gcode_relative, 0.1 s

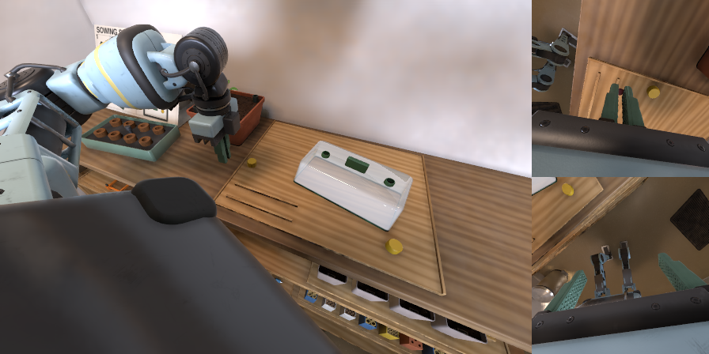R 339 -137 271, 0 0 -100, 0 -100 0, 110. L 364 376 109, 0 0 -100, 89 45 0, 8. Base. Head 46 48. Camera 192 57 415, 47 48 -74, 72 -70 0

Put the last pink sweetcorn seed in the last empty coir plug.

T2 G91 G1 X-4.9 Y21.0 Z1.2 A-0.1 B0.0 C0.4 S5.8
